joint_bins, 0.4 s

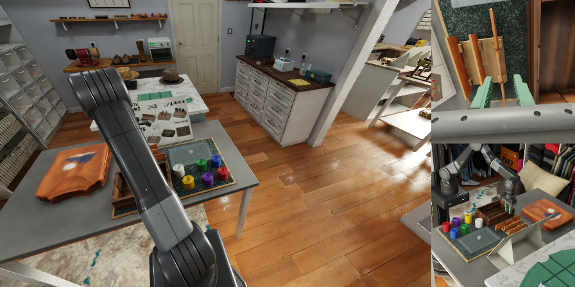R joints -19 50 65 0 66 -68, 653 138 153, 0 0 -100, -100 4 0, 34. Torso joints 472. Base. Camera -87 -27 728, 72 -25 -65, -33 -94 0

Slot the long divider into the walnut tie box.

128 131 126 127 127 122 86 128 128 128 128
